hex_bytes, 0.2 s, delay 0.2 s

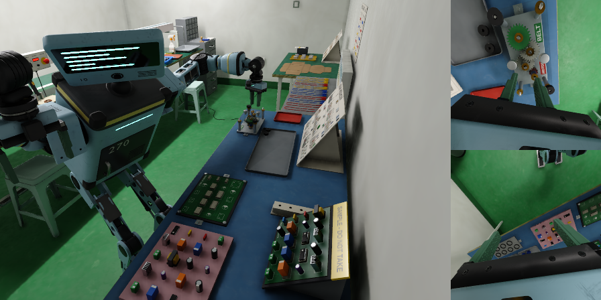R -420 337 525, 0 100 0, 59 0 81, 110. L 150 553 1438, 0 100 0, -71 0 70, 34. Base. Camera 682, -1 51 86, 100 2 0

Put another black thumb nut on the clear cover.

80080080080080080000088066A7FA7FA7F69C6B2B800800800
